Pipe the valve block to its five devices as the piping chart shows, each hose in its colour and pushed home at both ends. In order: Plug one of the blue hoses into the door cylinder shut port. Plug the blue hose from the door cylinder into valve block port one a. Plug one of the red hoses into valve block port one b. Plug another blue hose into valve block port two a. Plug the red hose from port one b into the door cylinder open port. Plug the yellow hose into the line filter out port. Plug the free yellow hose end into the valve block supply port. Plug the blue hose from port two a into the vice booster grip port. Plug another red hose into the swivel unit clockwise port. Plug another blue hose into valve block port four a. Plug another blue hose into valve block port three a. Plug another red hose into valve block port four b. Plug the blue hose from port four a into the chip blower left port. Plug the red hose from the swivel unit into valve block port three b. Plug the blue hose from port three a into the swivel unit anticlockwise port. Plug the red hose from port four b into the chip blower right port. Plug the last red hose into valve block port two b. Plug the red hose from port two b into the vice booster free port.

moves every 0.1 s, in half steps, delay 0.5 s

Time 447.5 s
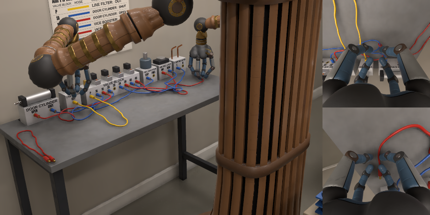C524 R550687789499600500407499538030t500474679i526500679m501523676r474500679e640589743 L402655658497600503496503400033t500526679i526500679m500473679r473500679e408597553

R495502496528500511500m499519506
R487502502522500511500i501499501m500513504
R486502504515500507500m501503501
R486502504511500505500t500498501m501491497
R491502503i502500501m501483494
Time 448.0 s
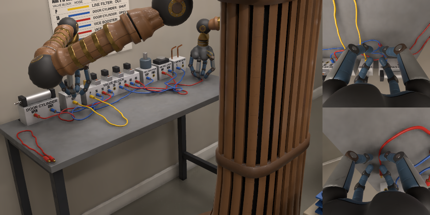C524 R550687789494599514408489537037t500474679i525501678m499530681r474500679e646589741 L402655658497600503496503400033t500526679i526500679m500473679r473500679e408597553

Rm501484494
Rt500497502
hold
Ri503500501m500498499
hold
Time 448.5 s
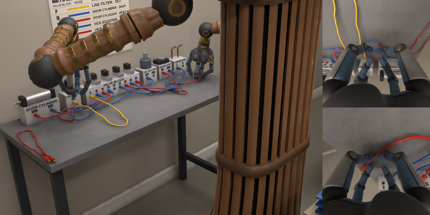C524 R546686791488595529409477534045t500475678i525500679m499540684r474500679e651593737 L402655659497600503496503400033t500526679i526500679m500473679r473500679e408597553

R501504498500502500500
R502504499500510500500t500496502
R502504499502522501500e487512500
R504504499502536501500
R506504502500544500500t500495502i502501501
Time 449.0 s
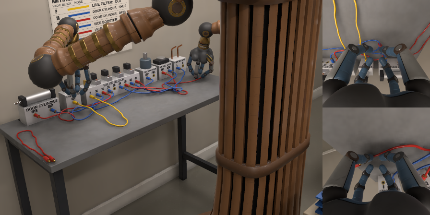C524 R546686791488595530409477534033t500475678i526500679m500527679r474500679e650593736 L402655658497600503496503400033t500526679i526500679m500473679r473500679e408597553

R506504502500550500500
R506504500500552500500e466532500
R506506500500552500500t500495502
R509506505500550500500
R509504505500546500500
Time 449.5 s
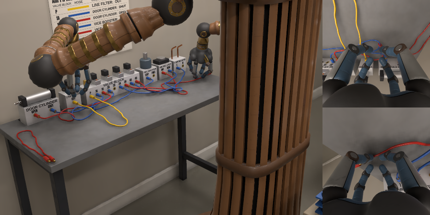C524 R547686791494595532418477552032t500475679i526500679m500527679r474500679e648595736 L402655658497600503496503400033t500526679i526500679m500473679r473500679e408597552

R509504505498542499500t500494502i501499500e470518503
R508504502498534501500e476512503
R508504502499524502500
R506504502500512500500t500495503
Ri499500500
